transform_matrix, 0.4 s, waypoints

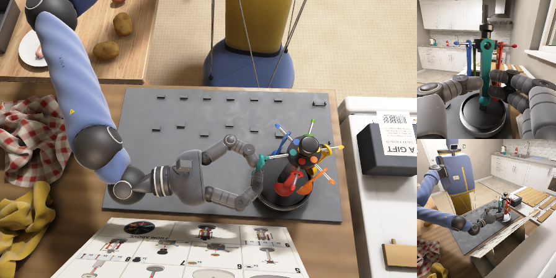R 869 89 1012, -31 95 1, 95 31 -1, 8, tips 0 -17 158, 15 14 160, -15 13 160. Base. Camera 1040 47 1555, -37 -12 -92, -21 98 -5
matrix: 0.015 0.951 -0.308 0.869 -0.002 0.308 0.951 0.089 1.000 -0.014 0.006 1.012; gripper: 0.008; thumb: 0.000 -0.017 0.158; index: 0.015 0.014 0.160; middle: -0.015 0.013 0.160
base: 0.000 0.000 0.000

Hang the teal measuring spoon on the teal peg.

matrix: 0.015 0.952 -0.307 0.861 -0.002 0.307 0.952 0.112 1.000 -0.014 0.007 1.011; gripper: 0.000; thumb: 0.000 -0.013 0.157; index: 0.015 0.010 0.159; middle: -0.015 0.010 0.159
